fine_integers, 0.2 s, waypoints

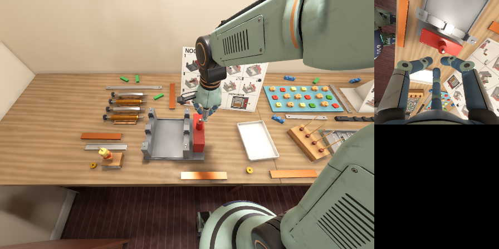R 381 145 232, 1 0 -100, 99 -14 1, 20, tips 0 -18 146, 15 9 146, -15 9 147. Base. Head 0 57. Camera 37 210 696, 54 0 -84, 0 -100 0
38072,14515,23197,23646,20618,66,1953,0,-1779,14647,1539,915,14629,-1539,856,14667,0,0,0,13,10016

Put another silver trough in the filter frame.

37968,20658,24771,23613,20872,229,1934,0,-1714,14657,1504,906,14626,-1477,867,14679,-4,-4,0,17,10013
